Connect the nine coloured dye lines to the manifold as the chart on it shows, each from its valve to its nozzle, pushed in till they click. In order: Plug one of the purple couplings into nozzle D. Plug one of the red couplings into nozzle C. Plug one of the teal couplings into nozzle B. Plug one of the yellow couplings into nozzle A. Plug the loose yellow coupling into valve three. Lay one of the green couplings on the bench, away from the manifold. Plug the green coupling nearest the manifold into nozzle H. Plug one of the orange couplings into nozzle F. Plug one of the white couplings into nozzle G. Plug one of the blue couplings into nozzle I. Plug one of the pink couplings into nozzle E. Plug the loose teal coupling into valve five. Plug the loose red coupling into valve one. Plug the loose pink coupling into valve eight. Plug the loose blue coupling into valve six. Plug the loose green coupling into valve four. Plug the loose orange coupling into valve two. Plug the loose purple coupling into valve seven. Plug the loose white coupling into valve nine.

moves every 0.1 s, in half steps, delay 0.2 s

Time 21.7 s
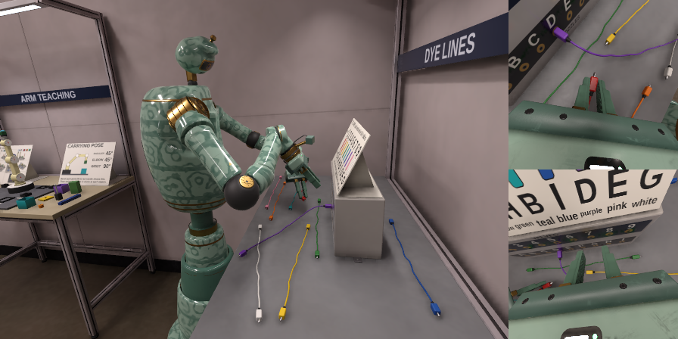C516 R550582469561578489482500402030e487562413 L545613517514579440403500477013e494563608

L512498494500462500500
L512496494500462500500
L511496496501462498500
L511496496501462498500
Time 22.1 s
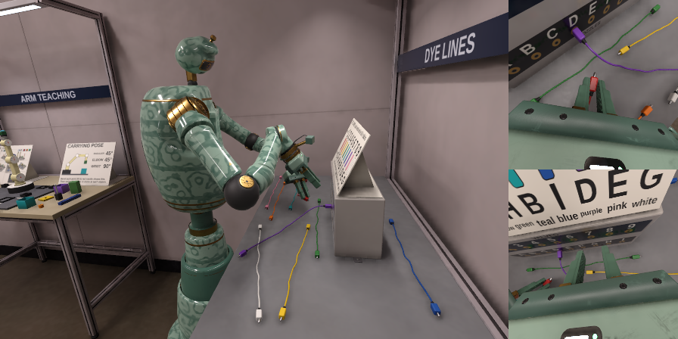C516 R550582469561578489482500402030e487562413 L548613516529579446412500452013e492566607

L511498496500462500500
L511496496498462499500
L510496497498462499500
L510496497501462498500
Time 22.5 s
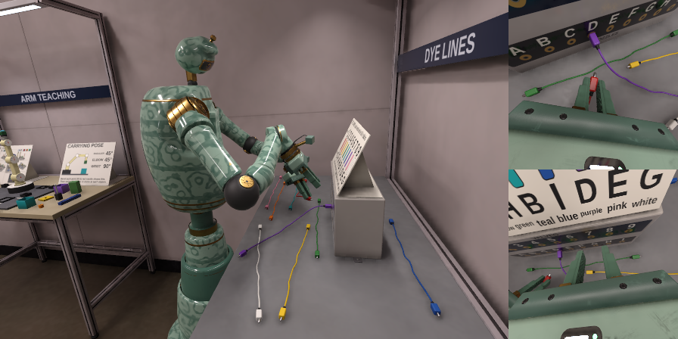C516 R550582469561578489482500402030e487562413 L550612515545579457431500427013e489570602

L508498496501462498500
L510498497500462500500
L511500498500462500500
L525506496500462500500
